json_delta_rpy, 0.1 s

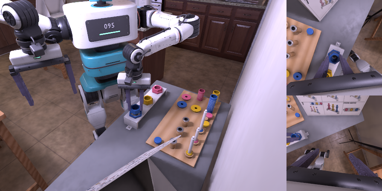R 393 -299 247, 0 0 -100, 0 -100 0, 128. L 417 -4 87, 1 -1 -100, -49 -87 0, 41. Base. Camera 960 -245 626, -69 36 -62, 46 89 0

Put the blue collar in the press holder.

{"left": {"position": {"x": -0.1, "y": -0.1, "z": -2.0}, "grip": 0.24}}
